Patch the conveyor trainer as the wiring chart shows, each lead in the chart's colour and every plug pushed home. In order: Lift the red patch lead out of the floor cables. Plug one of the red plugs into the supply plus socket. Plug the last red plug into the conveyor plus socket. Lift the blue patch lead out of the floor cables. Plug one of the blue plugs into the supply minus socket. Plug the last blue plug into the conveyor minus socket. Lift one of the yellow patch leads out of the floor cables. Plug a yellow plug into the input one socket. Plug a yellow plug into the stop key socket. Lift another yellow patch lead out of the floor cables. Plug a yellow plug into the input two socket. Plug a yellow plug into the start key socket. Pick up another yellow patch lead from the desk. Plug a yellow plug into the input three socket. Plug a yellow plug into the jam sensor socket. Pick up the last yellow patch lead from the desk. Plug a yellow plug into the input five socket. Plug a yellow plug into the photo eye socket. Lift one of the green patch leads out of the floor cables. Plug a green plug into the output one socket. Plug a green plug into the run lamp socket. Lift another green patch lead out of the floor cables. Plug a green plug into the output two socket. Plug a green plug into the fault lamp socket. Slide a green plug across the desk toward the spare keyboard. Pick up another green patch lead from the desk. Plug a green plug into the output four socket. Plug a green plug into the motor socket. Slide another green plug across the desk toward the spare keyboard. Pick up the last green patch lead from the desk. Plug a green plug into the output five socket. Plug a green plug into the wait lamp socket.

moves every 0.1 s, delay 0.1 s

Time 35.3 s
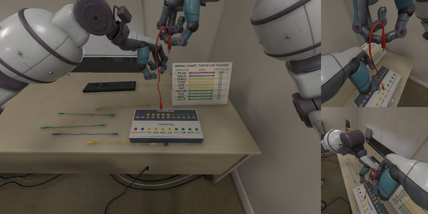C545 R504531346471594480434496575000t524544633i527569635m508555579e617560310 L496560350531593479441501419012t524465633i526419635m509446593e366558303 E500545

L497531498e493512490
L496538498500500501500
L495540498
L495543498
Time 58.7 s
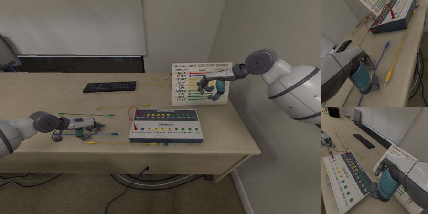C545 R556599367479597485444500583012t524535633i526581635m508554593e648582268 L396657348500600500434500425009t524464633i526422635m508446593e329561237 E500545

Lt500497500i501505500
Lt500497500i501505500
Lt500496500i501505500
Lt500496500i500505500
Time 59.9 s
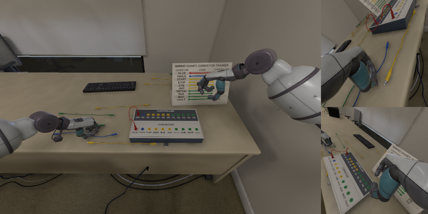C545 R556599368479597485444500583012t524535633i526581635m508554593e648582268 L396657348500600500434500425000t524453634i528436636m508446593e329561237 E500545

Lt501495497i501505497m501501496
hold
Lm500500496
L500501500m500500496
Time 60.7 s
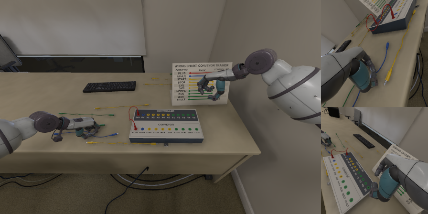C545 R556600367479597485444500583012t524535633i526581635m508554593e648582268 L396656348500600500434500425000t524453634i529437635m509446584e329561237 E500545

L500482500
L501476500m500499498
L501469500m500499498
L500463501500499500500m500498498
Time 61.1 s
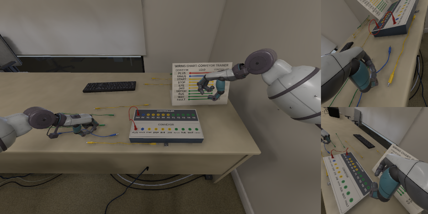C545 R556599367479597485444500583012t524535633i526581635m508554593e648582268 L396646348499600500434500425000t524453634i529437635m509445580e328557235 E500545

L500457501
L500452500
L500448500
L500446500499499499500
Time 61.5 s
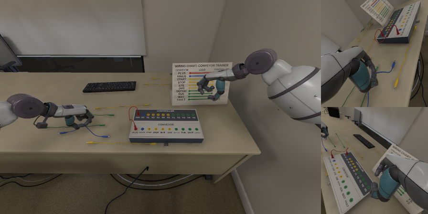C545 R556599367479597485444500583012t524535633i526581635m508554593e648582268 L396627348499600500435500424000t524453634i529437635m509444578e326550232 E500545

L501444501
L502444501
L505445501500499500500
L508447500
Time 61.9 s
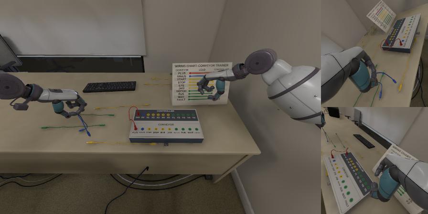C545 R556599367479597485444500583012t524535633i526581635m508554593e648582268 L397607348500600500436500423000t524453634i529437635m509444578e326546230 E500545

L512449500
L516451500
L521453500499499499500e502500516
L526454500e504503522
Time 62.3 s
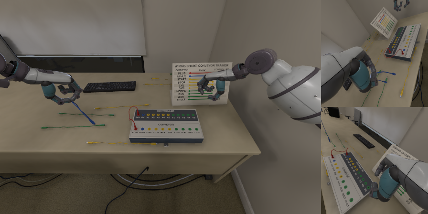C545 R556599367479597485444500583012t524535633i526581635m508554593e648582268 L402586348499600500436500423000t524453634i529437635m509444578e326545232 E500545

L531454500e505506527
L535456500
L537460500500499500500
L539461500
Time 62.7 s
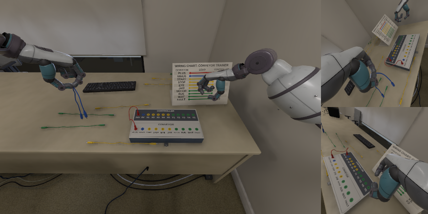C545 R556599367479597485444500583012t524535633i526581635m508554593e648582268 L417565347500600500438500422000t524453634i529437635m509444578e330548247 E500545

L541465500
L543468500
L546472500500499500500
L548477499e523497547
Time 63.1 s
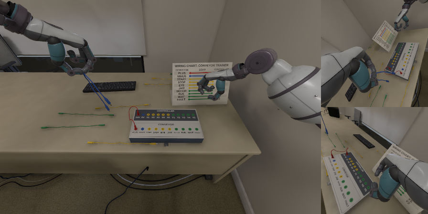C545 R556599367479597485444500583012t524535633i526581635m508554593e648582268 L432553347500600500438500421000t524453634i529437635m509444578e335549261 E500545

L549482499e525497546
L551485499e528496546
L553490499499499499500e530496545
R499500500 L555493499
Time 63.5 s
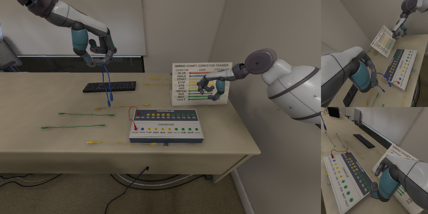C545 R556599368479597485444500583012t524535633i526581635m508554593e648582268 L455545347500600500439500421000t524453634i529437635m509444578e349548286 E500545

R497500499 L556496499500499500500
R493499498 L556496499
R485498496499500501500 L556497499
R474498494499500502500 L554498499
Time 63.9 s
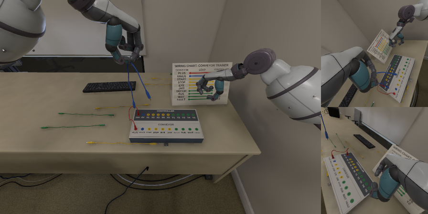C545 R554599367479597485444500583012t524535633i526581635m508554593e648582268 L476544346500600500440500420000t524453634i529437635m509444578e361547299 E500545

R463497491499500503500 L549498499500499499500e539491531
R455496489498500503500 L544498499e533490525
R450495488498500503500 L537497499e531492521
R447495487498500504500 L531498499e527495517
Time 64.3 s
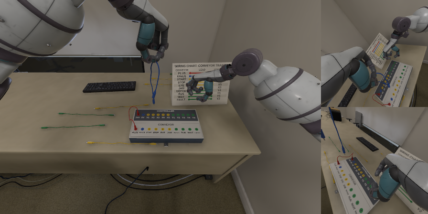C545 R538598363475595482444501583012t524535633i526581635m508554593e643585274 L496543346500600499441499419000t524453634i529437635m509444578e377543313 E500545

R448496487498500504500 L525499500
R451496488498500503500 L519499500
R459497490499500503500 L513499500
R467497492 L507499500
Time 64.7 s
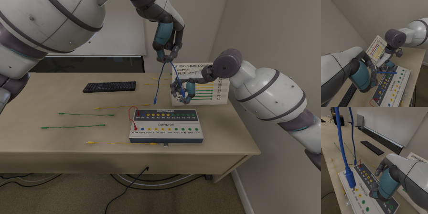C545 R517596358471594480444501583012t524535633i526581635m508554593e633590283 L505543346500600499441500419000t524453634i529437635m509444578e387542319 E500545

R479498495499500502500 L503500499
R488498497 L501500499501499500500
R495500499 L500500500
L500500500500500500500
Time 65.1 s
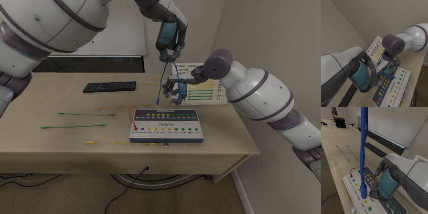C545 R508595356469593479444500583012t524535633i526581635m508554593e628593288 L507542345500600500441500419000t524453634i529437635m509444578e389541320 E500545

hold
R500500500
hold
hold
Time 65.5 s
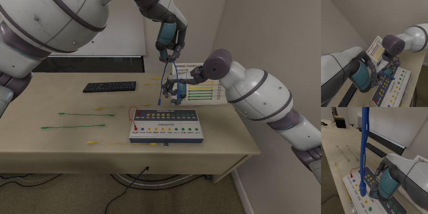C545 R508595356469593479444500583012t524535633i526581635m508554593e627593287 L507543345500600500441500419000t524453634i529437635m509444578e389541320 E500545

hold
hold
hold
hold
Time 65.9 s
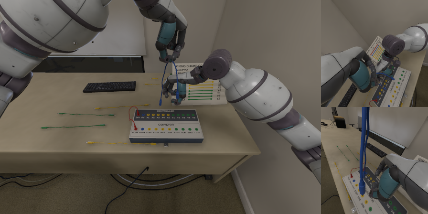C545 R508595356469593479444500583012t524535633i526581635m508554593e627593287 L507543345500600500441500419000t524453634i529437635m509444578e388541320 E500545

hold
hold
hold
hold
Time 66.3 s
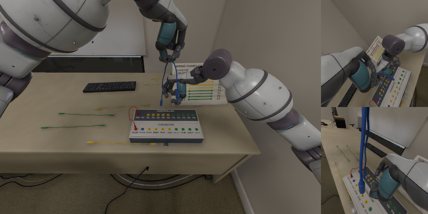C545 R508595356469593479444500583012t524535633i526581635m508554593e627593287 L507543345500600500441500419000t524453634i529437635m509444578e388541320 E500545

hold
hold
hold
hold
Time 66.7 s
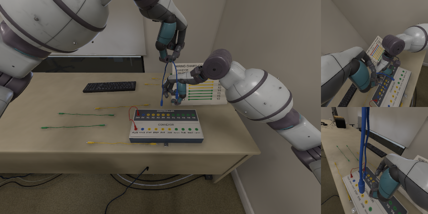C545 R508595356469593479444500583012t524535633i526581635m508554593e627593287 L507543345500600500441500419000t524453634i529437635m509444578e389541320 E500545

hold
R498500499
R494501497500500501500
R489502495500500502500
R485502493499500502500
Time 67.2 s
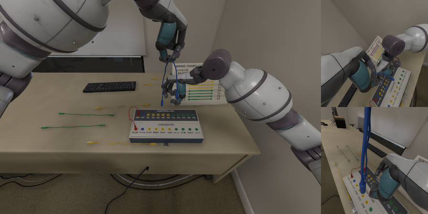C545 R507596355468592479444500583012t524535633i526581635m508554593e626594288 L507543345500600500441500419000t524453634i529437635m509444578e388541320 E500545

R483502492499500502500
R483502492499500503500
R487502493
R493501496
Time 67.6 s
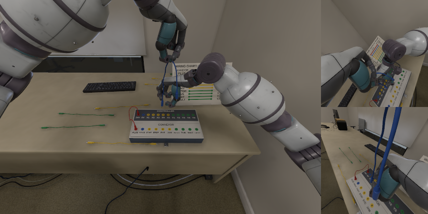C545 R500597352465591477444499583012t524535633i526581635m508554593e623597289 L507543345500600500441500419000t524453634i529437635m509444578e389541320 E500545

R497500498
R499500500500500501500
hold
hold
